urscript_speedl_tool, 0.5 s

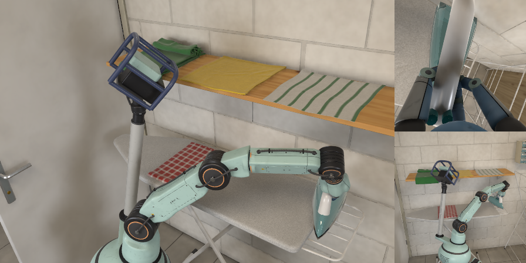R 418 856 974, 30 86 42, 77 4 -64, 23, tips 0 -11 138, -21 -4 132, 17 -20 130. Camera 1866, -4 50 86, 100 7 0

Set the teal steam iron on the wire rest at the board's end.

speedl(in_tool([-0.031, 0.092, 0.053, -0.17, -0.01, 0.29]), a=5)
rq_move(200)
set_thumb([0.002, 0.002, -0.001])
set_index([0.000, 0.000, 0.000])
set_middle([-0.002, -0.002, 0.002])
